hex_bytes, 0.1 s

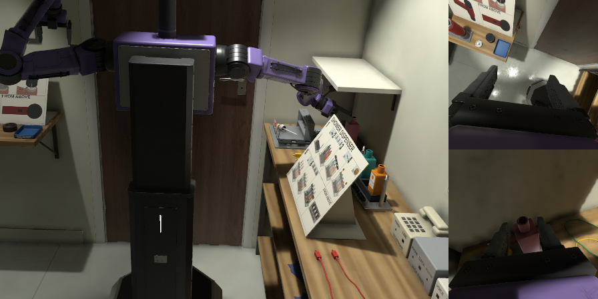R 596 687 1944, 92 37 -14, -15 0 -99, 52. L -632 379 1788, -15 90 41, 98 7 21, 94. Base. Camera 828, 2 41 91, 100 -5 0

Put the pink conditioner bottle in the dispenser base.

8017FB831800800800716800800800800800800000800800800
